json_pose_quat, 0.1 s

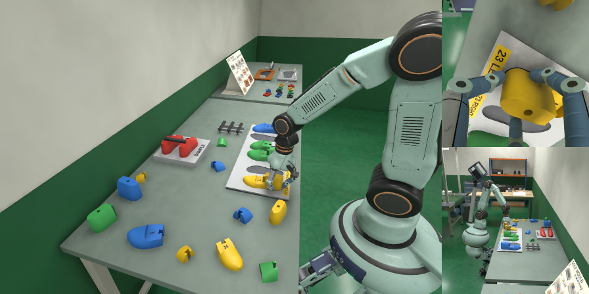R 170 -248 33, 1 -1 -100, 82 -58 2, 39, tips 0 -23 146, 25 15 146, -25 15 147. Base. Camera 560 293 598, -25 -81 -54, -95 31 -1
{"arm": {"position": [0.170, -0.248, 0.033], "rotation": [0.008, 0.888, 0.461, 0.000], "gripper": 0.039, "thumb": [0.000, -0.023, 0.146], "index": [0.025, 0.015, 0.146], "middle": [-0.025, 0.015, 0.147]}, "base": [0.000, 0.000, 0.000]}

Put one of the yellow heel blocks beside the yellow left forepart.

{"arm": {"position": [0.170, -0.248, 0.030], "rotation": [0.009, 0.887, 0.461, 0.001], "gripper": 0.024, "thumb": [0.000, -0.014, 0.142], "index": [0.004, 0.008, 0.138], "middle": [-0.003, 0.007, 0.138]}}
